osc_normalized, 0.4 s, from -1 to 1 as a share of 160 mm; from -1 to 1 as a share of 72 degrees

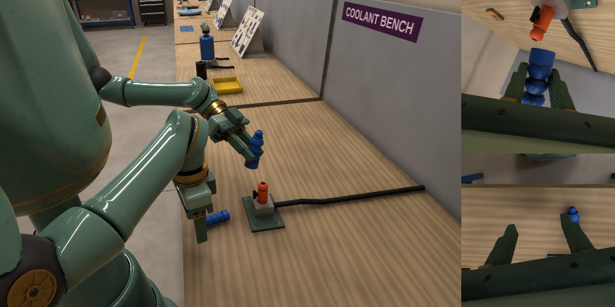R 286 -101 940, 1 0 -100, -17 99 0, 62. L 445 23 1008, 48 -73 -48, 74 63 -23, 31. Base. Camera 272 -537 1388, 17 82 -54, 97 -22 -3

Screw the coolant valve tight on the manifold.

[0.000, 0.000, 0.000, 0.000, 0.000, 0.000, -0.13, 0.035, -0.235, 0.062, 0.034, -0.154, -0.152, 1.00, 0.000, 0.000, 0.000]
